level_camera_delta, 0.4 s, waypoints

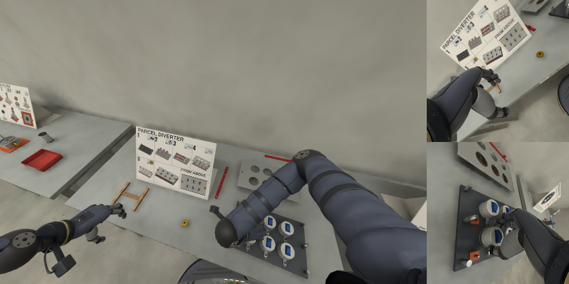R 149 668 132, 17 96 -22, 80 -1 60, 42, tips 16 17 124, 24 75 125, 6 75 125, -10 43 56, -22 41 51. L -348 553 135, 0 100 0, -40 0 -92, 63, tips 15 -8 124, 24 -86 125, 6 -85 125, -10 -40 66, -22 -39 59. Base. Camera 718, 0 71 70, 100 0 0

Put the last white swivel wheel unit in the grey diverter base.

R500506500500500500494t500501500i500500500m500500500r500499500l500500500 L501500500500500500501t500499500i500500500m500500500l500500500 B500500500
